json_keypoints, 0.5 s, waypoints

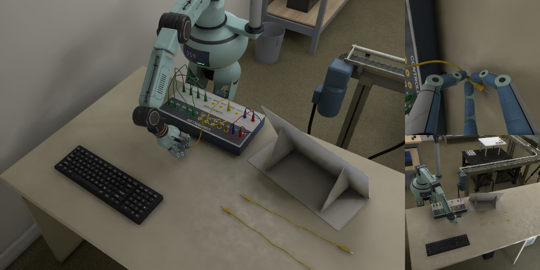R 540 242 25, -40 27 -88, 72 -49 -48, 11, tips 0 -21 147, 9 -1 140, -11 -2 140. Base. Camera 1338 881 1147, -58 -39 -71, -56 83 0
{"arm": {"points": [588.6, 210.4, 130.3, 529.1, 250.1, 32.7, 551.7, 234.6, 17.6], "thumb": [0.0, -21.1, 146.5], "index": [9.1, -0.7, 140.1], "middle": [-10.7, -1.9, 140.4]}, "base": [0.0, 0.0, 0.000]}

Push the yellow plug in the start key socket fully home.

{"arm": {"points": [588.2, 210.3, 121.4, 530.2, 249.4, 22.9, 550.6, 235.4, 9.4], "thumb": [0.0, -20.5, 146.1], "index": [-7.4, -4.0, 129.8], "middle": [6.5, -4.1, 130.3]}, "base": [-0.1, 0.0, 0.000]}
